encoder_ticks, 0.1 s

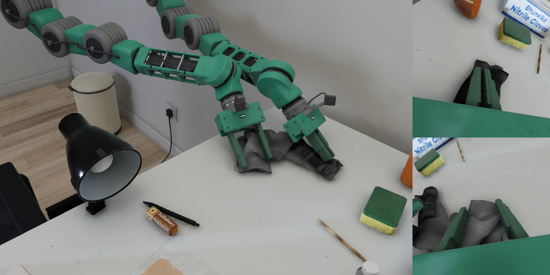R joints -32 62 18 13 127 63 35, 772 109 761, 78 -7 -62, -13 -99 -5, 58. L joints -1 56 25 13 150 53 17, 860 272 756, 75 19 -63, 34 -93 13, 5. Torso joints 93. Base. Camera 1254 -323 1290, -69 42 -58, 51 86 0
1686,2757,2249,2197,3496,2765,2446,58,2038,2686,2335,2196,3751,2654,2240,5,93,0,0,2048

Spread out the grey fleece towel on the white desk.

1688,2745,2264,2196,3511,2762,2425,58,2038,2683,2338,2196,3751,2655,2239,7,93,0,0,2048
